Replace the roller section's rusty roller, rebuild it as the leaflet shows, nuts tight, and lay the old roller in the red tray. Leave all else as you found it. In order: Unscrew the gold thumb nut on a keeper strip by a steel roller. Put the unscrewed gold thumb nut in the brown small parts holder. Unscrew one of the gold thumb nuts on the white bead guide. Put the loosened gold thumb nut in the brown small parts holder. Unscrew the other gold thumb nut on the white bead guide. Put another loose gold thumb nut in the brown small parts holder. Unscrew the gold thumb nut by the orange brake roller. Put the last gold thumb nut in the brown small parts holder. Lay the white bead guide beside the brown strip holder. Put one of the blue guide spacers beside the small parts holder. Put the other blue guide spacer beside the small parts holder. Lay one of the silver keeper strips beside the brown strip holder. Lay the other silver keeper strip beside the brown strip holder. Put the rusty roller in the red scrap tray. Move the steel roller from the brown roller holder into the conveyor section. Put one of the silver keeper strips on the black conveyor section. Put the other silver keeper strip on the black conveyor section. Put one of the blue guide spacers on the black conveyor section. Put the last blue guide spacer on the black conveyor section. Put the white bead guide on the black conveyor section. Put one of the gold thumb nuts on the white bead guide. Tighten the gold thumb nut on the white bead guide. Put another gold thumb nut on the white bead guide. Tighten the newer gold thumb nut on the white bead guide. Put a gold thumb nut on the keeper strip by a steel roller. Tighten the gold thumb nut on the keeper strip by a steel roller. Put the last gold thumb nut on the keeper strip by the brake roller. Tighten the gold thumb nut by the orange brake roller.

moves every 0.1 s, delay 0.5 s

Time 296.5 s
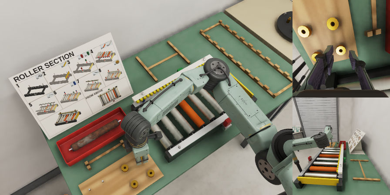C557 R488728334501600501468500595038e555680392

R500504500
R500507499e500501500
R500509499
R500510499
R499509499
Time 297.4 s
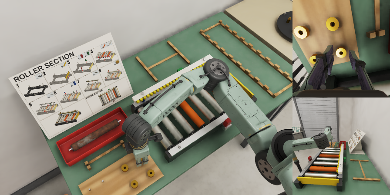C557 R488732334500600501468499595038e555681393

hold
hold
R500500500500500500478
hold
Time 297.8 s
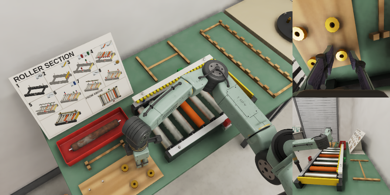C557 R487735333500600501468499595038e555683393

hold
hold
hold
hold
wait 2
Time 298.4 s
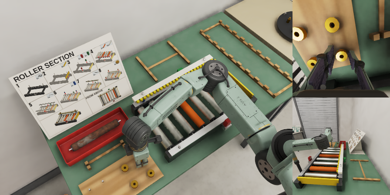C557 R487735333500600501468499595032e555683393

hold
hold
R500489500500498500500
R500478500500497500500e500488498
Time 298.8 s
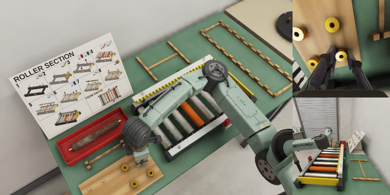C557 R487735333500600501468499595026e555683393

R500467500500496500500
R501461500500494499500
R500460504500489499500e503477496
R499461510500483500500e509469496
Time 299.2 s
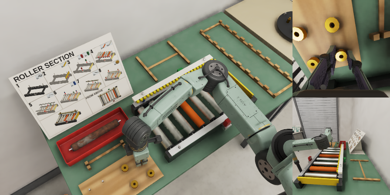C557 R487735333500600501468499595026e555683393

R500466520500475500500
R502473529500467500500e514492505
R501480534500464500500e518488505
R501481536500462500500e516491505
